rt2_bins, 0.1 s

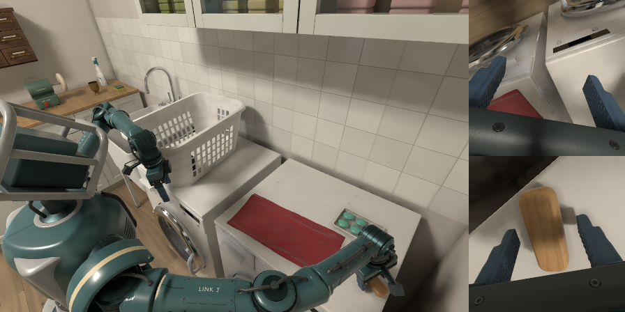R 568 -598 883, 18 -15 -97, -89 41 -22, 64. L 312 47 1045, 8 -6 -100, 58 81 0, 86. Camera 70 -585 1614, 55 59 -58, 69 -72 -7

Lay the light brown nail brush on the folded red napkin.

0 128 128 127 128 128 128 107 128 128 128 128 128 128 56
